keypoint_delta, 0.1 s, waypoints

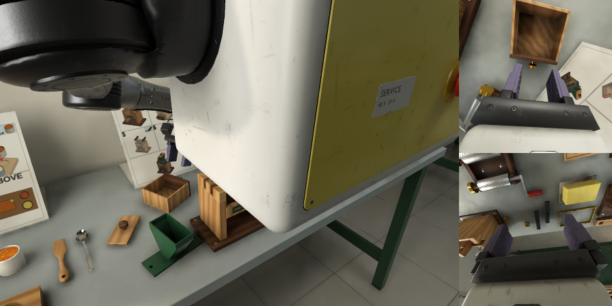R 173 280 815, 0 100 0, 83 0 56, 94. L -155 399 742, -20 93 -32, -86 0 52, 46. Base. Camera 1349, 0 45 89, 100 1 0

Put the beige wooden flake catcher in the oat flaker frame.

R500500500 L500512500500500500500500500
